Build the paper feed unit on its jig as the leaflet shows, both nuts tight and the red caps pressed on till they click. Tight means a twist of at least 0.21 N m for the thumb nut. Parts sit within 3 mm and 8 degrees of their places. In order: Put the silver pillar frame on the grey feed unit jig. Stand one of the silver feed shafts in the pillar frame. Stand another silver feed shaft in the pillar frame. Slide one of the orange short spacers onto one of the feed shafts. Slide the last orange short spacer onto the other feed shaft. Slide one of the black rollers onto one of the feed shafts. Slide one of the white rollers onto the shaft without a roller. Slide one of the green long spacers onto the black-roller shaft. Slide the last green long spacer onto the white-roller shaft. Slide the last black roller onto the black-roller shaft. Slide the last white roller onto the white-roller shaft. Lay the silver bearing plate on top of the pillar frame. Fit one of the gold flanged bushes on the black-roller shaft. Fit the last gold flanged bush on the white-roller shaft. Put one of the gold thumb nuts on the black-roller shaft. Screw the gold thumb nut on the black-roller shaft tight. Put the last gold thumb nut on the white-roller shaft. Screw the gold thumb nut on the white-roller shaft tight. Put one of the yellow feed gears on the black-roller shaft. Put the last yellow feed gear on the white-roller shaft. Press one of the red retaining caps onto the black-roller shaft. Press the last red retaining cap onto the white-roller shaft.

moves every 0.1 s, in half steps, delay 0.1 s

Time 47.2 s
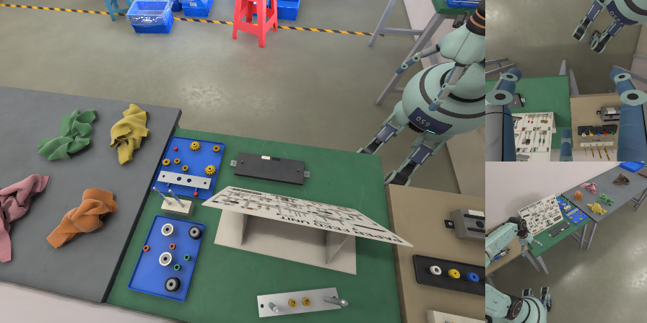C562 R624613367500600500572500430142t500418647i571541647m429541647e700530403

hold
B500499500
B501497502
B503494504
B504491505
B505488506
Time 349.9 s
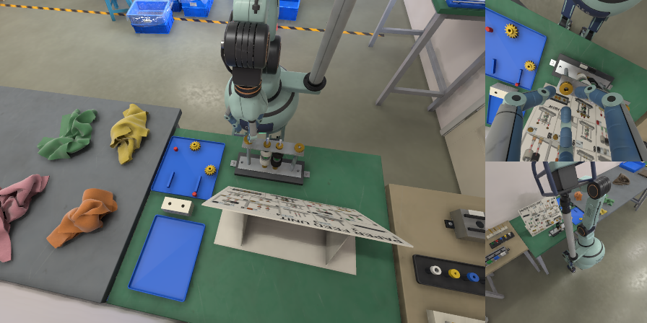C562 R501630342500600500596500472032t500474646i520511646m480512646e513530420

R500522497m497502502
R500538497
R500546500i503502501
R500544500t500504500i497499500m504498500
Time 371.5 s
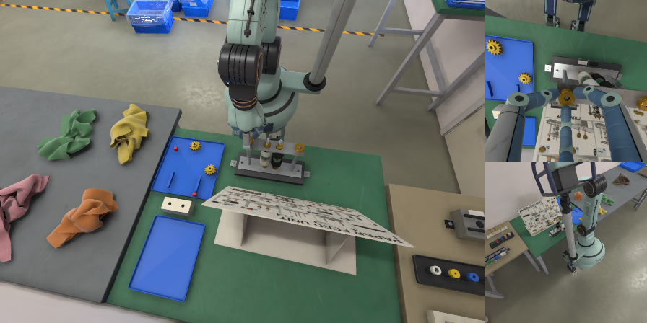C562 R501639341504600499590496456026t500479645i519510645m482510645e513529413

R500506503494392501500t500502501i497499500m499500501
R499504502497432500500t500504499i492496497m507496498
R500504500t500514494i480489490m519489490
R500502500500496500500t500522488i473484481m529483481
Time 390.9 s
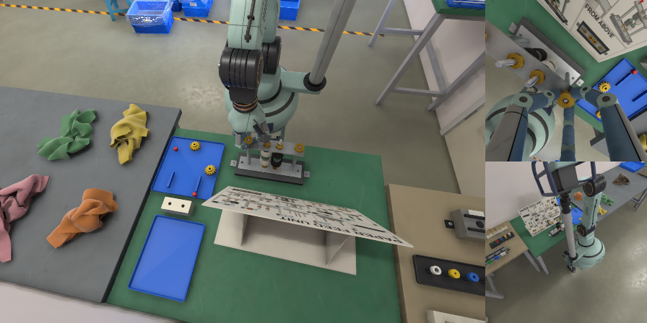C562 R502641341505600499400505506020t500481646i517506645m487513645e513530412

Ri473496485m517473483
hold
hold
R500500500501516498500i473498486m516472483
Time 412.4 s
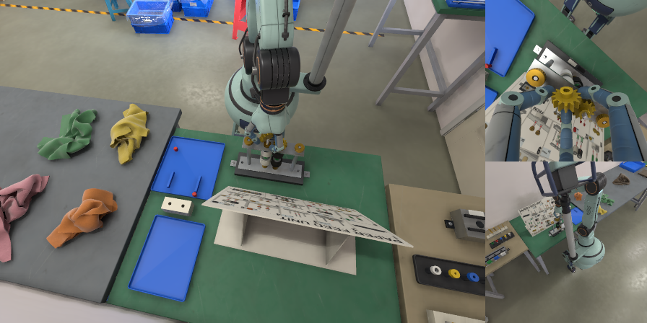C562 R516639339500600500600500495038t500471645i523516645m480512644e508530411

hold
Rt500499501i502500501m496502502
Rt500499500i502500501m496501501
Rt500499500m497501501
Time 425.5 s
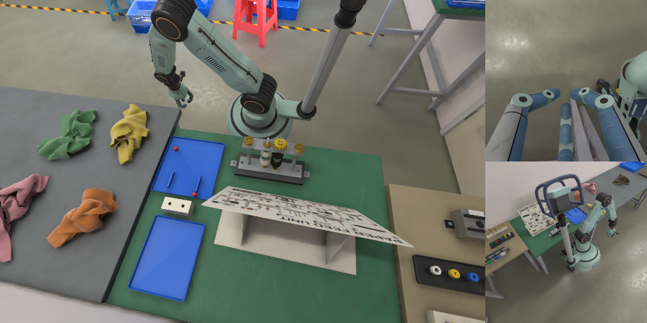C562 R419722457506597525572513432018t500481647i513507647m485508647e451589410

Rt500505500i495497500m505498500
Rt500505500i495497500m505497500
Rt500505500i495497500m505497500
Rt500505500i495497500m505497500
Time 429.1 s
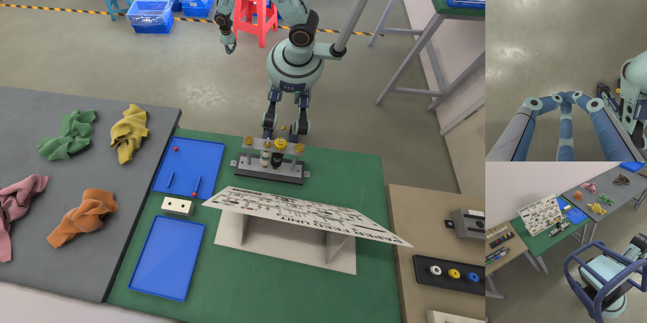C562 R474722560506597525573513433000t500494646i505503647m495503646e507589513

R473484459500496500500t500517488i475486478m524486479
R461474435502494501500t500500497i495497493m505497494
R456466417500492503500t500488501i510506499m491506500
R458460408499490502500t500488501i511507500m489507500
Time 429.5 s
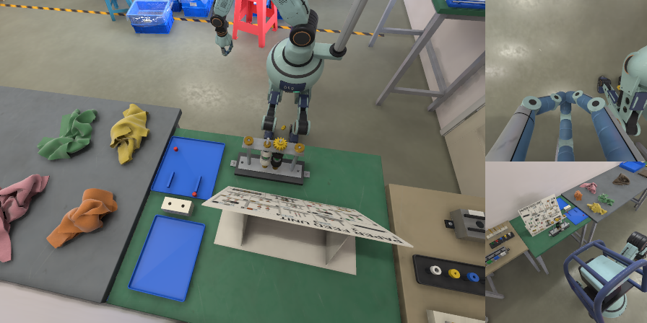C562 R468718549505596526575514435000t500492645i506503646m494503646e508588507

R463460404499490502500
R468462403499492502500
R472462401498492503500
R475464401496492502500
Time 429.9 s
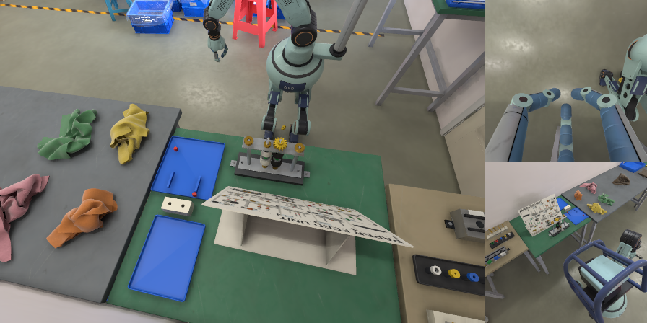C562 R460710531502596526579515440020t500481646i515509646m484509646e515585495

R482464398496492502500
R492464401497492500500
R501460402497492500500
R510458404496492502500
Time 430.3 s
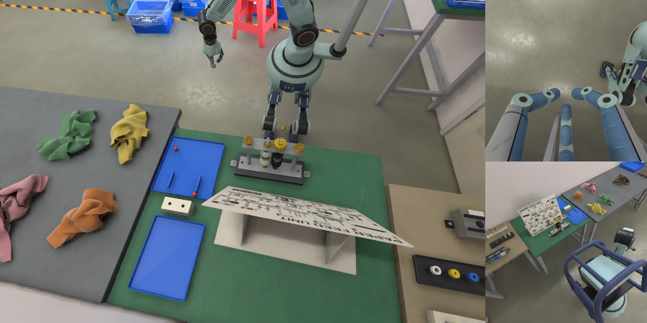C562 R457701506498597525583516446022t500481646i516509647m484510646e522583487

R516456403494490501500
R521456402496490499500
R524456404496492499500
R529456405494492501500
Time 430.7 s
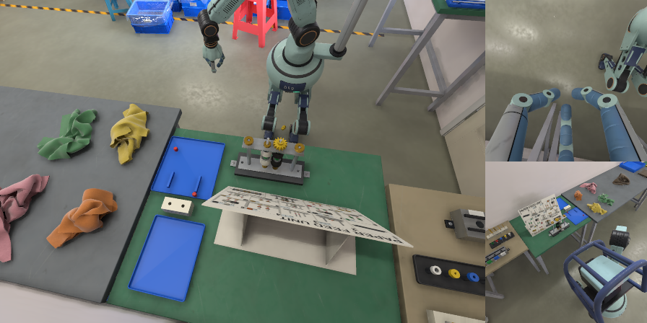C562 R460691485495597523586515451022t500481646i516509647m484510646e531579482

R534458411494492501500
R540456410496492499500
R544452408494492498500
R549450412494492498500
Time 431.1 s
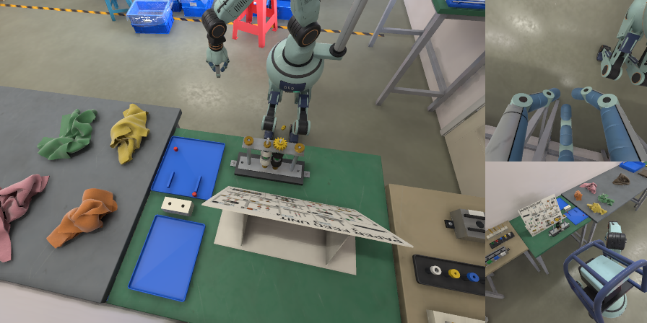C562 R468681465493598519589515456022t500481646i516509647m484510646e541577480

R552450417494492498500
R556452422494492498500
R562450424494490498500
R567450430495490497500
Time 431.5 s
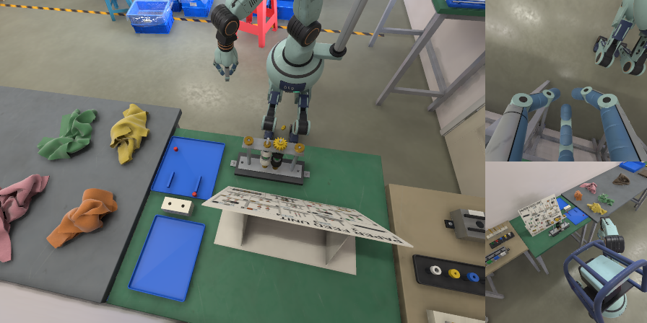C562 R480670446492599515591513462022t500481646i516509647m484510646e550574480

R569452439495492497500
R570448444493492495500
R573444446493492495500
R576438449493492495500
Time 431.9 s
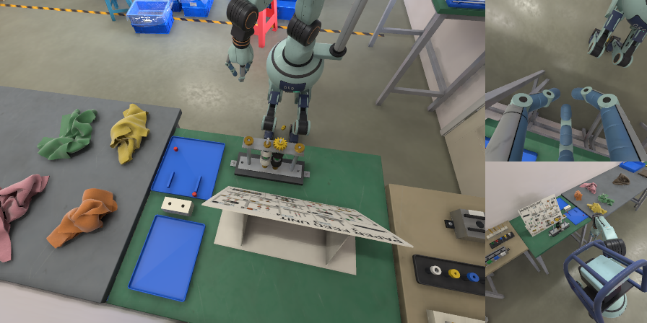C562 R495659433493599511594510468022t500481646i516509647m484510646e558572484

R580436454493490495500
R582438465493490495500
R585440475493492495500
R583440481495492494500
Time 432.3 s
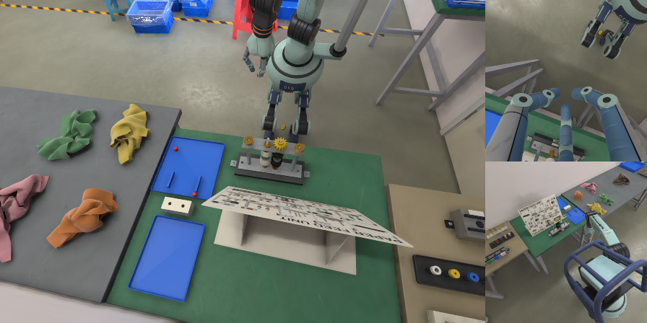C562 R511647424494600507596507473022t500481646i516509647m484510646e564570490

R581440487495490494500
R583440493495490494500
R583442501495492494500
R565454502495492494500
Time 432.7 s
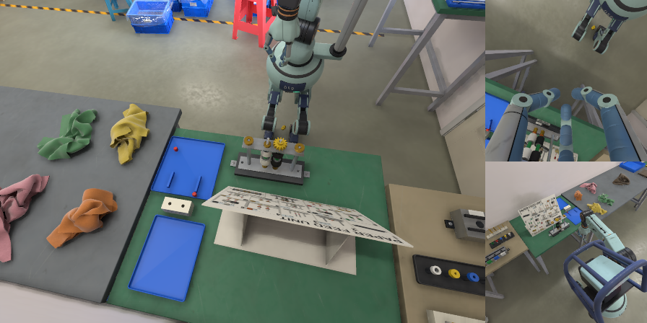C562 R531632421497600502598503480022t500481646i516509647m484510646e568568498

R545466503
R520484502501498496500
hold
hold
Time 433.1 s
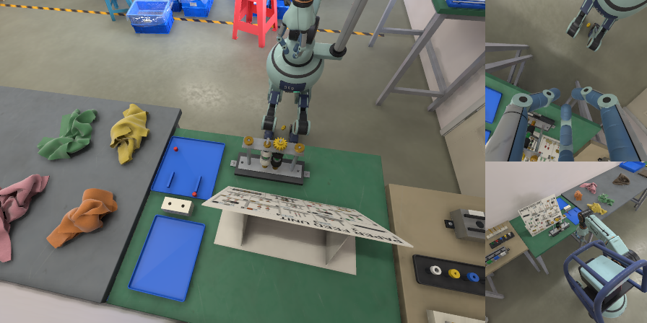C562 R540626421500600500599500483022t500481646i516509647m484510646e569567503

R500500500
B501500500
B506499500
B515498500
B526497500
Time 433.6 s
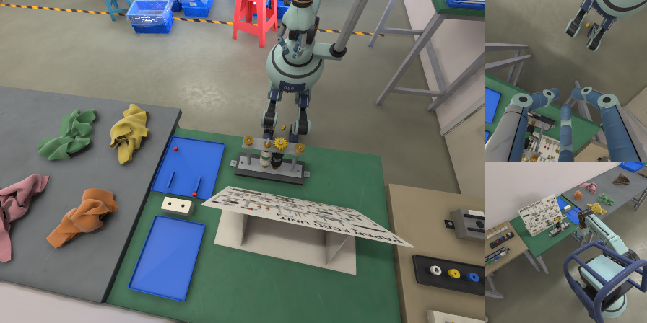C562 R540626421500600500599500483022t500481646i516509647m484510646e568567502

R498502496500500500500 B537496499
B546495499
B553494499
B560493499
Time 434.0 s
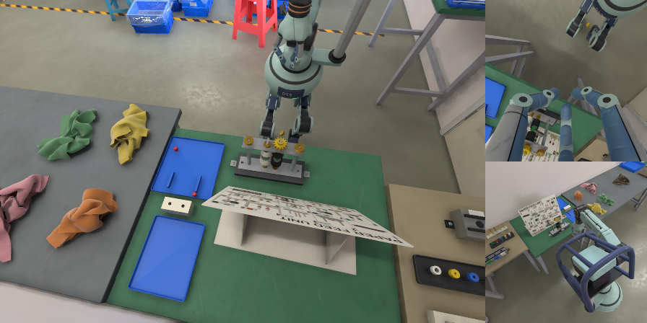C562 R535626407500600500599500483022t500481646i516509647m484510646e564567488

B564492499
B566492499
B565493499
B564493499
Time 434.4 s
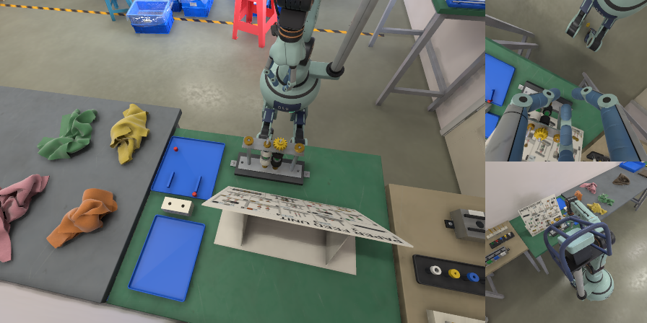C562 R527626380500600500599500483022t500481646i516509647m484510646e557567462

B561493499
B557493499
B549494500
B542495500
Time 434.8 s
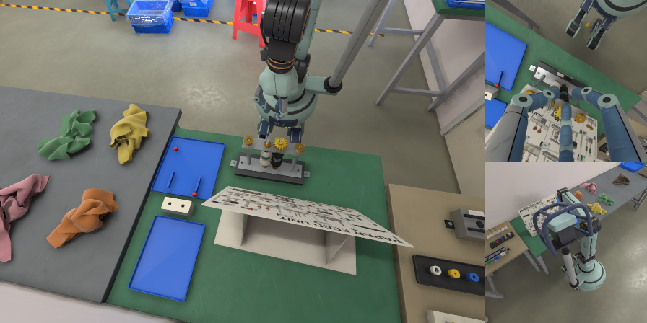C562 R520626357500600500598500483022t500481646i516509647m484510646e549567436

B532497499
B521498499
B511499500
hold
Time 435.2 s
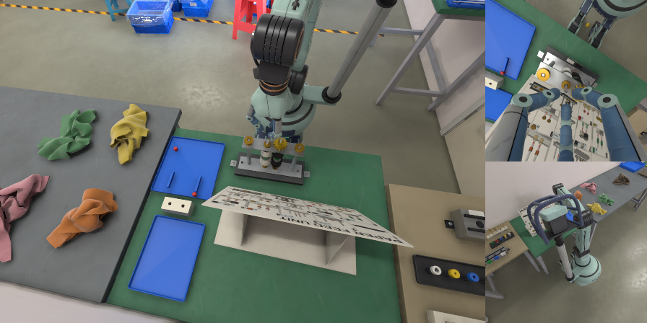C562 R515626340500600500598500482022t500481646i516509647m484510646e545567421

hold
hold
hold
hold
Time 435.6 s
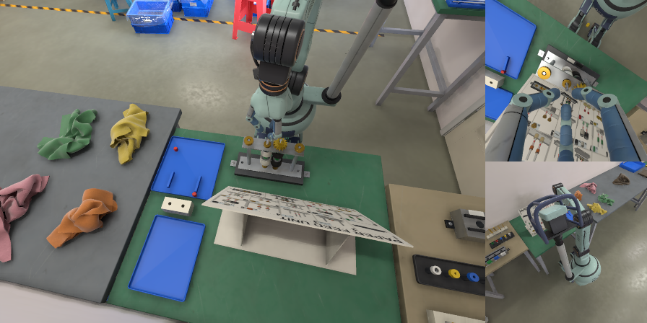C562 R515626339500600500598500482022t500481646i516509647m484510646e545567421

hold
R500502500
R502516497
R503530495
R503538495
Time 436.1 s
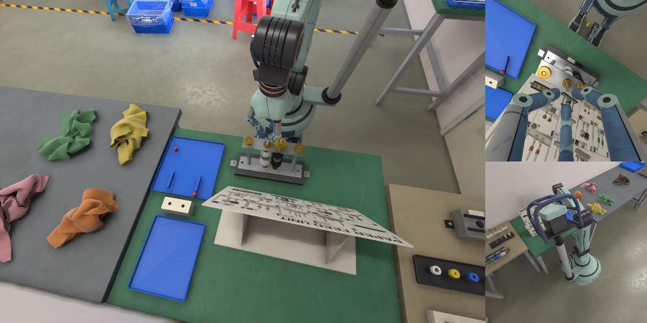C562 R515627339500600500598500482022t500481646i516509647m484510646e545567421

R501540496
R500534500
R500526500
R499516502
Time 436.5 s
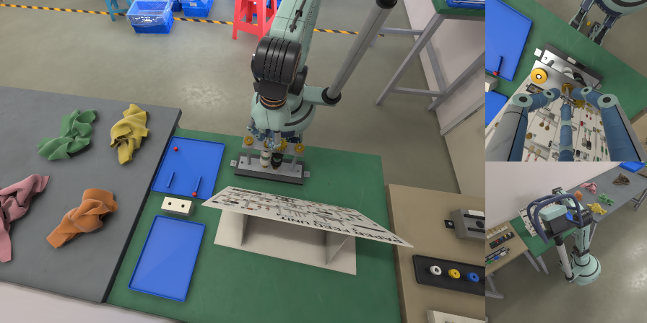C562 R515635338500600500598500482022t500481646i516509647m484510646e544567420

R499510502
hold
hold
R500500500
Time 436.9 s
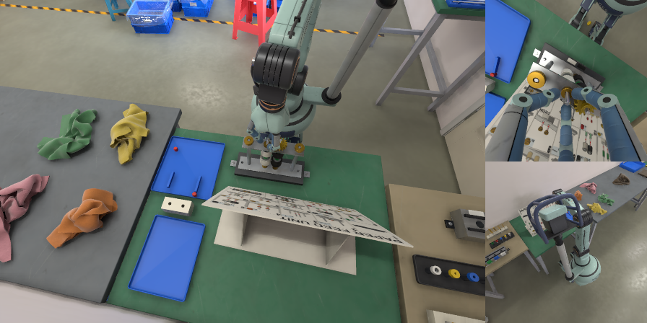C562 R515638338500600500598500482022t500481646i516509647m484510646e544567420

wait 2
R503500500
R506500499t500505500i496498500m503498500
hold
Rt500505500i496497500m503498500
Rt500505500i495497500m504498500
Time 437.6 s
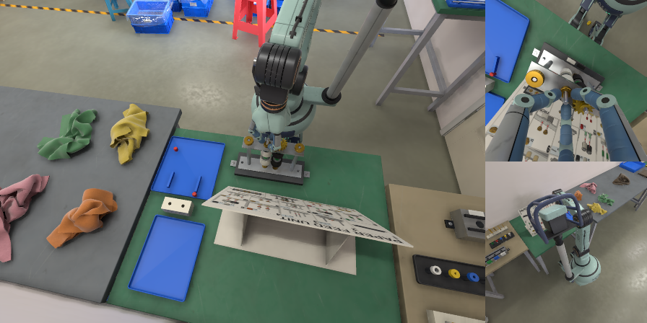C562 R516638338500600500598500482017t500484647i514508647m485509646e544567420

Rt500505500
Rt500505500i495497500m504498500
Rt500499500i495497500m504498501
Ri499500499m504498500
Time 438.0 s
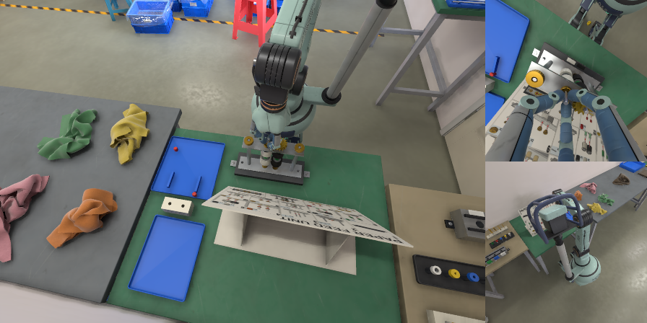C562 R516638338500600500598500482008t500489647i510506647m489507646e544567420

Rt500499499i500500499m504497500
Rm505497500
Ri499499499m503498499
Rt500504498i494496497m504498497
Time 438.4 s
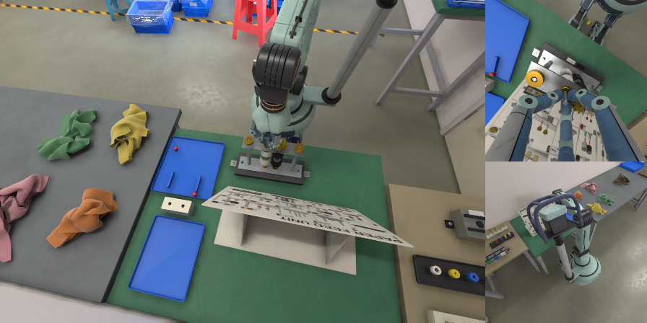C562 R516638338500600500598500482006t500487647i510506647m493504647e544567420

Rt500507497i490494495m506496495
hold
R500500500i492495496
Rt500505498i495496497m504498497
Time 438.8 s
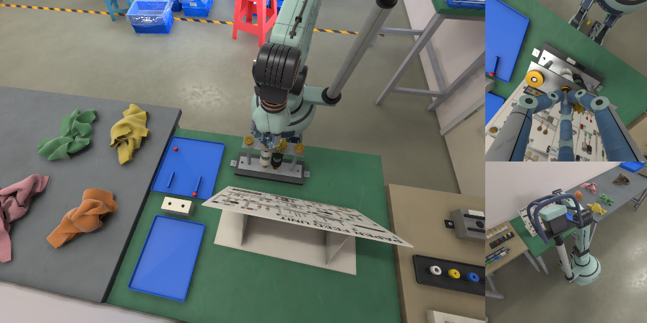C562 R516638338500600500598500482003t500488646i508505646m494503646e544567420

Rt500502499i498499499m501499499
Rt500499500i501500500m499501500
Rt500496500i503501500m497501500
Rt500496500i504502500m497502500
hold
Rt500500499i503502500m495503500
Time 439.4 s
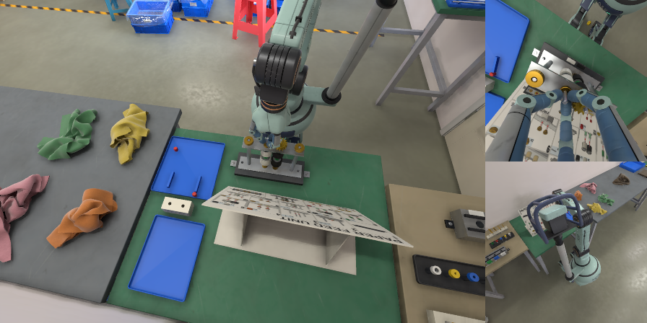C562 R516638338500600500598500482009t500485646i510506647m492505646e544567420

Rt500501500i502501500
Rm496502501
R499500502t500500501m498501501
R498500503
